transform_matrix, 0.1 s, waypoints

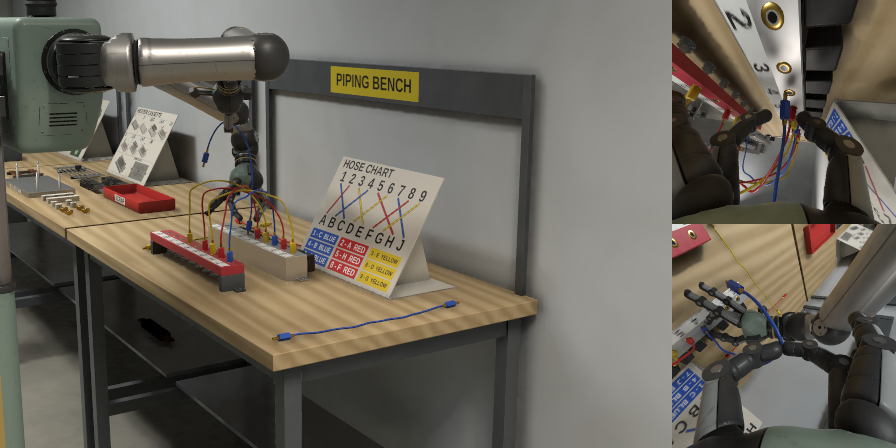R 551 143 362, 29 71 -64, 24 60 77, 0, tips 0 -11 129, 23 77 145, 0 5 131, -23 89 140. L 601 131 109, -25 -55 -80, 96 -23 -14, 28, tips 0 24 145, 23 -102 129, 0 -22 147, -23 -103 129. Base. Camera -490 -2064 608, 52 83 -21, 85 -53 0
right matrix: -0.927 0.241 0.287 0.551 0.375 0.595 0.711 0.143 0.000 0.767 -0.642 0.362; gripper: 0.000; thumb: 0.000 -0.011 0.129; index: 0.023 0.077 0.145; middle: 0.000 0.005 0.131; ring: -0.023 0.089 0.140
left matrix: 0.105 0.962 -0.251 0.601 0.803 -0.231 -0.550 0.131 -0.587 -0.144 -0.797 0.109; gripper: 0.028; thumb: 0.000 0.024 0.145; index: 0.023 -0.102 0.129; middle: 0.000 -0.022 0.147; ring: -0.023 -0.103 0.129
base: 0.000 0.000 0.000

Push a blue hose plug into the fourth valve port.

right matrix: -0.929 0.237 0.283 0.551 0.369 0.600 0.710 0.144 -0.002 0.764 -0.645 0.362; thumb: 0.000 -0.007 0.127; index: 0.023 0.078 0.145; middle: 0.000 -0.002 0.127; ring: -0.023 0.088 0.141
left matrix: 0.107 0.961 -0.256 0.598 0.805 -0.235 -0.544 0.120 -0.583 -0.148 -0.799 0.101; gripper: 0.025; thumb: 0.000 0.022 0.145; index: 0.023 -0.102 0.130; middle: 0.000 -0.020 0.147; ring: -0.023 -0.102 0.129
